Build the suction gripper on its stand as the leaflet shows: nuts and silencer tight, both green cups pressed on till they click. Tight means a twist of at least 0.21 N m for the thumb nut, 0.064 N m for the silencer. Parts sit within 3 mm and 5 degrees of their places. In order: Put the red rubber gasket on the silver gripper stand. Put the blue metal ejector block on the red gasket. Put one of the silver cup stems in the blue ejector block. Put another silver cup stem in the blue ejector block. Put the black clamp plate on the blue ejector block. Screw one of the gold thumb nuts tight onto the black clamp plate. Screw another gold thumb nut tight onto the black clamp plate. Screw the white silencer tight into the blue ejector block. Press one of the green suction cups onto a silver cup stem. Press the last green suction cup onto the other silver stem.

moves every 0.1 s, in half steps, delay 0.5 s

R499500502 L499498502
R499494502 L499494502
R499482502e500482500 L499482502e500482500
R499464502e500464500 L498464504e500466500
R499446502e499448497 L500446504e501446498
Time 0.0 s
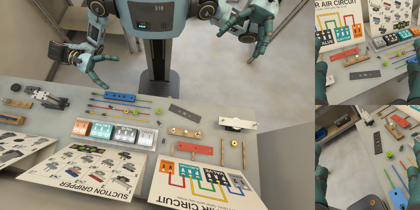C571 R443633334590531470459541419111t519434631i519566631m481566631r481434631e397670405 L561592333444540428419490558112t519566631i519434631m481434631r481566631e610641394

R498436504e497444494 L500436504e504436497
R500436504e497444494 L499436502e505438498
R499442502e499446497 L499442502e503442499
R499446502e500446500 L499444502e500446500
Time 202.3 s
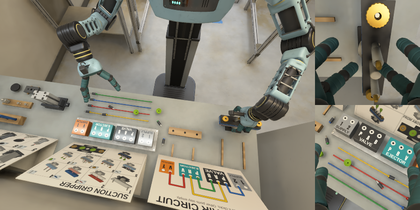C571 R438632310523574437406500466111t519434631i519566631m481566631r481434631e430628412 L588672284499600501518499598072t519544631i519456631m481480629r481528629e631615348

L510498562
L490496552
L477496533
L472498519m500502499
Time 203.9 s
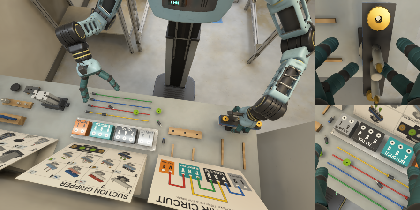C571 R437632311523574437406500466111t519434631i519566631m481566631r481434631e430628412 L588672284500600501518499598072t519544631i519456631m481480629r481524629e631614347

L498502492500502504500 B500500500
hold
L460496476
L479496493500500500500
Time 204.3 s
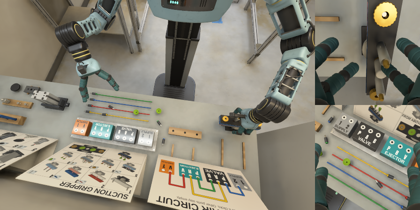C571 R436632311524574437406501466111t519434631i519566631m481566631r481434631e430628412 L588672284499600500517500599072t519544631i519456631m481480629r481526629e633613349

hold
L497498501498496499500
L501498507498488499500
L502498513499480497500
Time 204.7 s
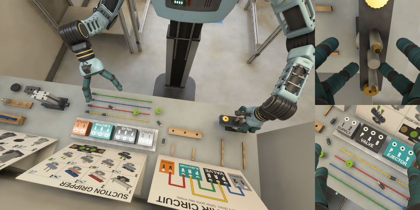C571 R439631310523574437406500465111t519434631i519566631m481566631r481434631e430628412 L592672284498600501517500599072t519544631i519456631m481480629r481527629e633613349

L500498516499474497500
L499498518499476497500
L500498513499484497500r500496499
hold
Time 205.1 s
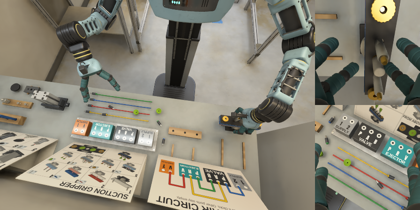C571 R438632311523574437406500466111t519434631i519566631m481566631r481434631e430628412 L590672284498600500515500599072t519544631i519456631m481480629r481530630e632614348

hold
hold
hold
L506500506
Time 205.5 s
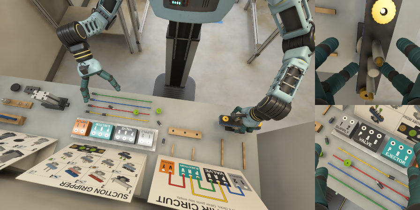C571 R437632311523574437406500466111t519434631i519566631m481566631r481434631e430628412 L590672286500600500502500600072t519544631i519456631m481480629r481523629e633614350

L512500507
hold
L507498504
hold
hold
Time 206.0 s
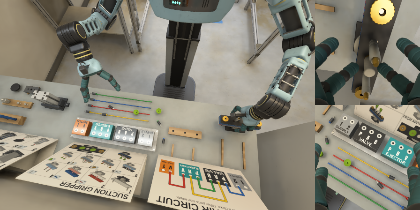C571 R438632311523574437406500466111t519434631i519566631m481566631r481434631e430628412 L590672286500600500501500600072t519544631i519456631m481480629r481522628e633614350

hold
hold
Lm500506502r500494502
Lm500514495r500487497
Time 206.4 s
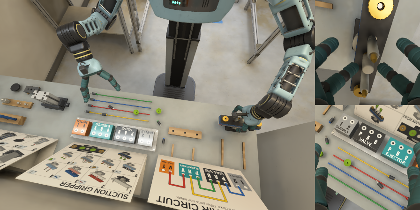C571 R438632311523574437406500466111t519434631i519566631m481566631r481434631e430628412 L592672287500600500501500600072t519544631i519456631m481480629r481522628e634613351

Lm500514494r500486495
Lm500514494r500486494
Lm500514494r500486494
Lm500514494r500486494
hold
Lm500514493
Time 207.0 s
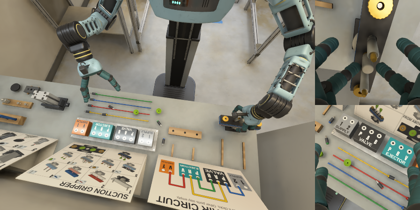C571 R438632311523574437406500466111t519434631i519566631m481566631r481434631e430628412 L592672287500600500501500600072t519544631i519456631m481486628r481515628e634613351

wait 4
L498496504
hold
hold
L499498506500516500500
L500498509500532500500
L499498511500544500500
L501498512500546500500
L501498512500548500500
L501498510500546500500
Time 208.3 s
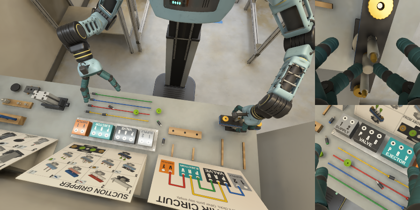C571 R438632310523574437406500466111t519434631i519566631m481566631r481434631e430628412 L591672287500600500501500600072t519544631i519456631m481487628r481515628e634613351

L501498510500540500500
L501498507500532500500
hold
L500498504500510500500
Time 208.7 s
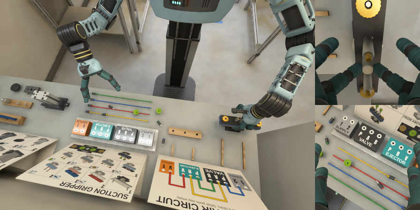C571 R438632311523574437406500466111t519434631i519566631m481566631r481434631e430628412 L592672288500600500524500597072t519544631i519456631m481487628r481514627e636611352

hold
hold
hold
L503498504500514500500
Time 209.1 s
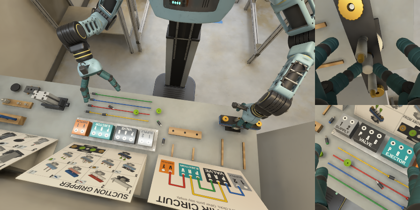C571 R438632311523574437406500466111t519434631i519566631m481566631r481434631e430628412 L592672289500600500546500589072t519544631i519456631m481487628r481514627e637610352

L503498506500528500500
L505498507500536500500
L505498507500536500500
hold
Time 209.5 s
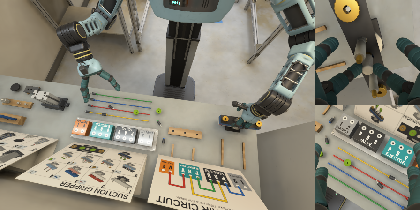C571 R438632311523574437406500466111t519434631i519566631m481566631r481434631e430628412 L592672289500600500548500588072t519544631i519456631m481487628r481514627e637610352

L500498504500514500500
hold
hold
hold
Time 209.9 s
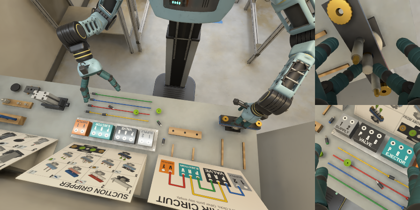C571 R438632311523574437406500466111t519434631i519566631m481566631r481434631e430628412 L592672290500600500562500579072t519544631i519456631m481486628r481514627e638609352

Lt500495500i500505500m500493504r500508504
L501496503
Lt500495500i500505500m500494503r500507503
L501494503t500495500i500505500
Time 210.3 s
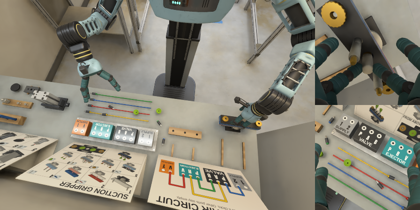C571 R438632311523574437406500466111t519434631i519566631m481566631r481434631e430628412 L592672290500600500566500575072t519544631i519456631m481487628r481514627e638609352

L499478502t500496500i500505500
L499458502m500484500r500514500
L502442501
L501436503t500499500
L501442503
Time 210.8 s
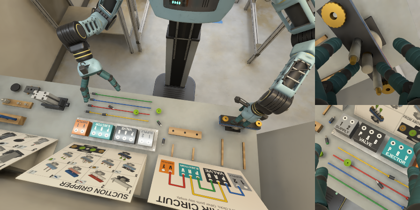C571 R438632311523574437406500466111t519434631i519566631m481566631r481434631e430628412 L592672290500600500567500575061t519538631i519461631m481481631r481521631e638608352

L499454502
L500472500
hold
hold
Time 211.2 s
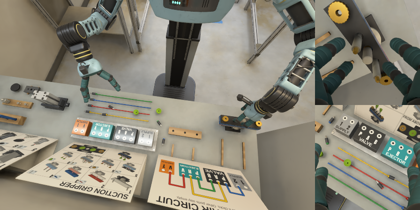C571 R438632311523574437406500466111t519434631i519566631m481566631r481434631e430628412 L592664290500600500567500575055t519536631i519464631m481467631r481533631e640606351

hold
hold
B499498500
B496490500
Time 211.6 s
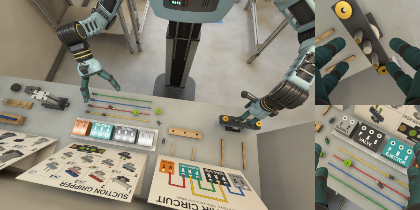C571 R438632311523574437406500466111t519434631i519566631m481566631r481434631e430628412 L593658290500600500567500575054t519535631i519465631m481465631r481535631e640604351

B491480500
B486469500
B481459500
B478451501
B475445501
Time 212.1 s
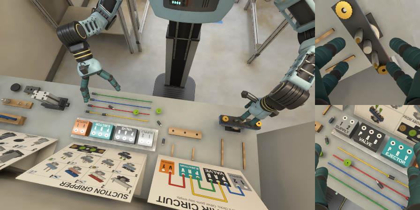C571 R437632311523574437406500466111t519434631i519566631m481566631r481434631e429628413 L592658291500600500567500575054t519535631i519465631m481465631r481535631e639604352

B473441500
B472439500
B473440501
B474442501
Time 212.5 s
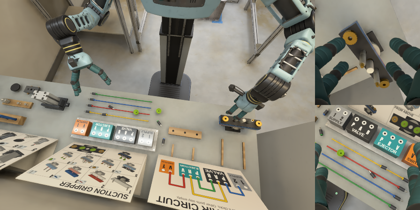C571 R422632322523574437406500466111t519434631i519566631m481566631r481434631e414628423 L577658301500600500566500575054t519535631i519465631m481465631r481535631e624604362

B475445501
B478451500
B481459500
B485468500
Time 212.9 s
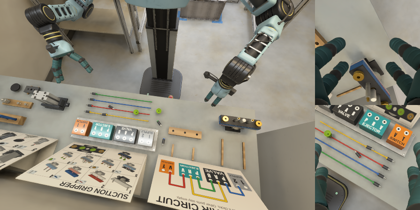C571 R399632337523574437406500465111t519434631i519566631m481566631r481434631e391628439 L554658317500600500566500575054t519535631i519465631m481465631r481535631e601604378

B490478501
B496489500
hold
hold
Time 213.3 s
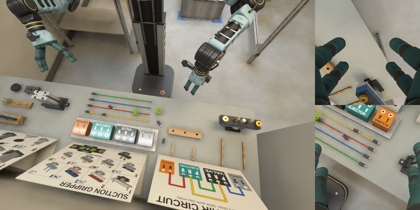C571 R379632350524574437406500465111t519434631i519566631m481566631r481434631e372628451 L534657330500600500566500575054t519535631i519465631m481465631r481535631e582604391

hold
hold
hold
hold
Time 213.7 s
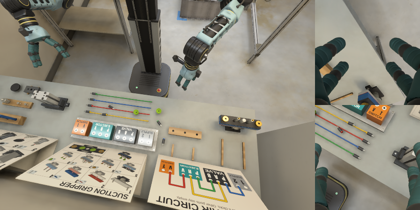C571 R374632353523574437406500465111t519434631i519566631m481566631r481434631e366628455 L529658334500600500566500575054t519535631i519465631m481465631r481535631e577604394

hold
hold
hold
hold
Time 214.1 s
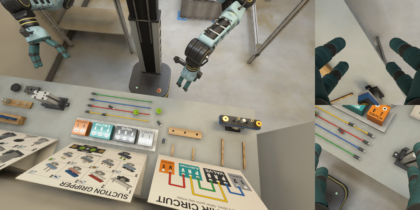C571 R374632353523574437406500465111t519434631i519566631m481566631r481434631e367628455 L529658334500600500566500575054t519535631i519465631m481465631r481535631e577604394

hold
L476508494503486506500t500495500i500505500m500505500r500495500
L450522482510470515500
L417538469514452524500t500495500i500505500m500505500
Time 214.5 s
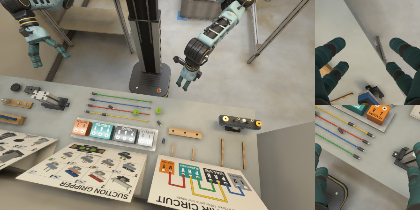C571 R374632353523574437406500465111t519434631i519566631m481566631r481434631e367628455 L529658333500600500566500575054t519535631i519465631m481465631r481535631e577604394

L394548461517438532500i500505499m500504499r500496499
L380554458516430538500t500491498i500513497m500513497r500487497
L373556457514424542500t500497499i500505499m500505499r500496499
L372558458509424543500t500501500i500499501m500499501r500501501
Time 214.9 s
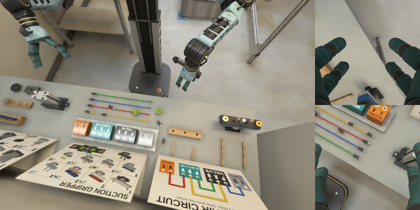C571 R374632354523574437406500465111t519434631i519566631m481566631r481434631e367628455 L525660332495600503558501581047t519531631i519468631m481468631r481531631e574607393

L372558458503424545500
L372558458496422546500
L372560458491422545500
L371560458487422545500i500499500r500501500
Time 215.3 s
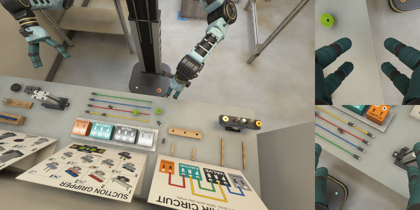C571 R374632353523574437406500465111t519434631i519566631m481566631r481434631e367628455 L504669324472596507522500598033t519525630i519476630m481476630r481524629e561617387

L374558459483424543500r500501500
L395548468482436533500
L421536478484450525500
L454520489487470516500
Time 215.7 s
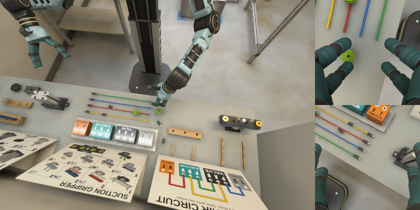C571 R374632353523574437406500465111t519434631i519566631m481566631r481434631e367628455 L482679317449585489478500598041t519529631i519472631m481472631r481528631e549627389

hold
hold
hold
hold
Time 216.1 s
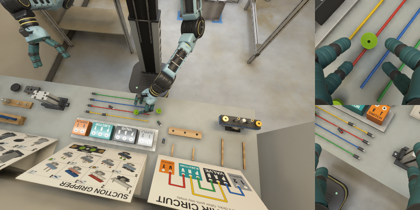C571 R374632353523574437406500465111t519434631i519566631m481566631r481434631e367628455 L465686311442574466448499586042t519529631i519471631m481471631r481529631e536635396

hold
hold
hold
L504500502
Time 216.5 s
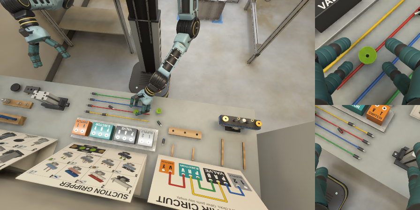C571 R374632353523574437406500465111t519434631i519566631m481566631r481434631e367628455 L463687310442571459443500582042t519529631i519471631m481471631r481529631e533636398

hold
hold
L502500501
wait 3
L493512496
L485526490500498500500
L478534486
L478532486
L485522490
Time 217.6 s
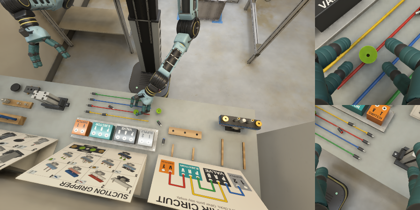C571 R374632353523574437406500465111t519434631i519566631m481566631r481434631e367628455 L463687310442571459443500582042t519529631i519471631m481471631r481529631e533636398

L493510496
hold
hold
hold
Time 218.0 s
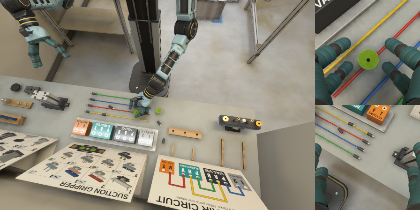C571 R374632353523574437406500465111t519434631i519566631m481566631r481434631e367628455 L460692308442571459442500582042t519529631i519471631m481471631r481529631e529636395

hold
Lt500488500i500512500m500512500r500488500
hold
L500498500t500488500i500512500m500512500r500488500
Lt500494498i500511497m500511497r500490497
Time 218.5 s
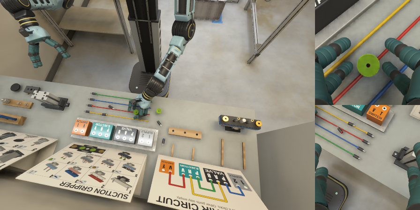C571 R374632353523574437406500465111t519434631i519566631m481566631r481434631e367628455 L459694307442571459442500582042t519529631i519471631m481471631r481529631e527635394

Lt500487494i500522490m500523489r500478490
Lt500483491i500528484m500531483r500469484
Lt500488495i500519490m500527487r500473487
Lt500496499i500507496m500524489r500476489
Lt500497499i500505498m500522490r500478490
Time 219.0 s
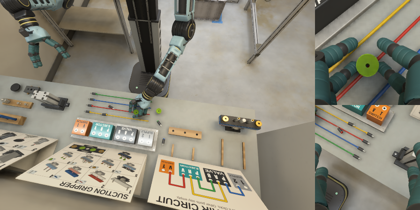C571 R374632353523574437406500465111t519434631i519566631m481566631r481434631e367628455 L458694307442571459442500582016t519516631i519484631m481481632r481519631e527635394

Lt500498499i500504498m500520491r500479491
Lt500499499i500502499m500518492r500481492
Lt500499500i500501499m500517493r500482493
Lt500499500m500517493r500483493
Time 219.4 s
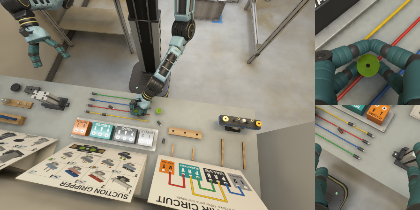C571 R374632353523574437406500465111t519434631i519566631m481566631r481434631e367628455 L458694307442571459442500582000t519509627i519496626m481483631r481519631e527635394

Li500502499
hold
Li500502499
L501498503t500499500i500501500m500516494r500484494
L501488503t500499500
L501478503t499500500
L502464501t500501500i500501500m500515494r500485494
L502456501i500499500m500514494
L502456501m500514495r500486495
L501462503i500500499m500515494r500485494
L502474501t500498499i500503498m500517493r500483493
Lt500497499i500504498m500518492r500482492
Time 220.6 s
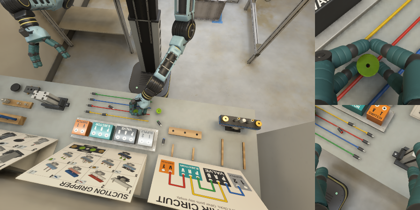C571 R374632353523574437406500465111t519434631i519566631m481566631r481434631e367628455 L458691307442571459442500581000t518510628i519495626m481483631r481519631e528635394

L502494501i500504498m500519492r500481492
Lt500497499i500504499m500520492r500480492
Lt500498499m500519492r500481492
Li500503499
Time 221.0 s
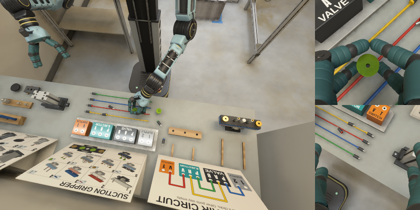C571 R374632353523574437406500465111t519434631i519566631m481566631r481434631e367628455 L458685307443571459442500581000t519510628i519495626m481482631r481519631e530635395

L515496501500498500500t500499500i500502499m500518493r500483493
L542490502500490500500i500501499m500517493
L577482501500482500500t500499500r500483494
L612474499500474500500t500499500i500501500m500516494r500484494
L635470498500468500500t500500499i500501500
L647468497500464500500t500500499i500500501m500515494r500485494e574496549
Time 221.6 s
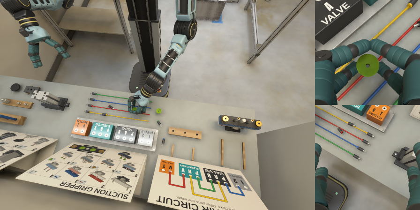C571 R374632353523574437406500465111t519434631i519566631m481566631r481434631e367628455 L458684307442571459442500581000t519509627i519496626m481483631r481518630e530635395

L651466498500462500500t500501500r500486495
L651466498500462500500t500499500i500501499m500516494r500484494
L651466498500462500500t500497499i500504497m500519492r500481492
L651466498500462500500
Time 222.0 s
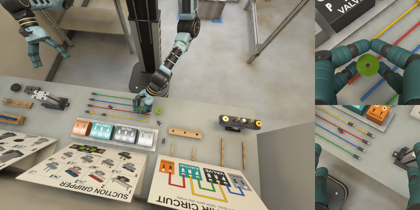C571 R374632353523574437406500465111t519434631i519566631m481566631r481434631e367628455 L475680306449571452432500573000t519510628i519496626m481482631r481519631e539636401

L652466496498462499500i500503498
L652466496498462499500i500502499m500518492r500482493
L650468495500462500500
L650466495500462500500
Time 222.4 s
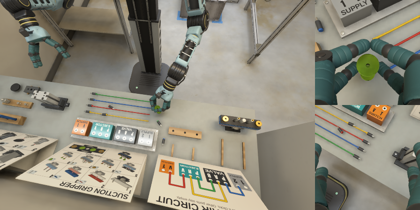C571 R374632353523574437406500465111t519434631i519566631m481566631r481434631e367628455 L500675306460571442418500557000t519510628i519496626m481483631r481519631e550635409

L651468498501462498500e533480518
L652466496499462497500r500481493e531480514
L652466496499462497500e529480509
L652466496500460500500
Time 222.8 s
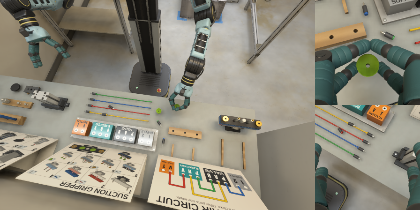C571 R374632353523574437406500465111t519434631i519566631m481566631r481434631e367628455 L526669305473570434407500538000t519509627i519496625m481483631r481519631e557632416

L652466496500460500500
L652466496500460500500
L652466496499462497500
L652464496499462497500
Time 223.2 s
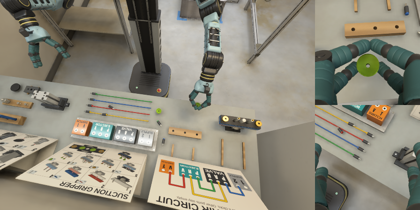C571 R374632353523574437406500465111t519434631i519566631m481566631r481434631e367628455 L548664304486571431402500520000t519509627i519496625m481483630r481519631e563629418

L638468497501464498500e522478476
L612474499500470500500e520480476
L577482501500478500500r500482493
Lm500518493
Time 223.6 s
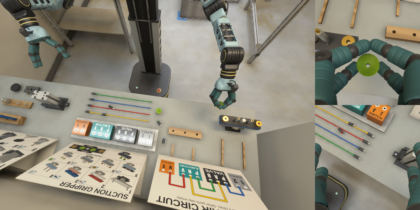C571 R374632353523574437406500465111t519434631i519566631m481566631r481434631e367628455 L577658303503571429400499495000t519509627i519496625m481483630r481519631e566626417

hold
hold
hold
hold
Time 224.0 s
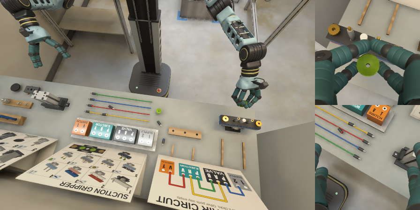C571 R375632353523574437406500465111t519434631i519566631m481566631r481434631e366628455 L598654302515571431402499478000t519509627i519496625m481483630r481519631e570623414

hold
hold
hold
hold
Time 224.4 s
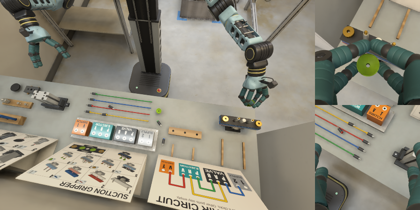C571 R374632353523574437406500465111t519434631i519566631m481566631r481434631e366628455 L599654302517571432403500476000t519509627i519496625m481483630r481519631e570622413

L505502478
L513504455
L521506436
L523506433
L521506436499500497500
L518506446
L513510464
L508514481
